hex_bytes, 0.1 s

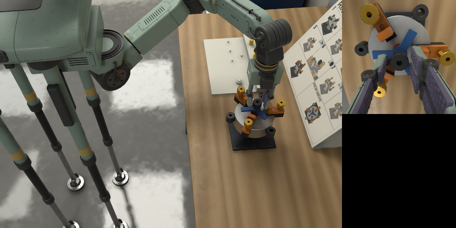R 226 843 699, 0 100 0, 100 0 3, 34. Base. Camera 1009, -3 79 61, 100 4 0

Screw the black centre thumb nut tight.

7FD7F88078047FA54DB70800800800
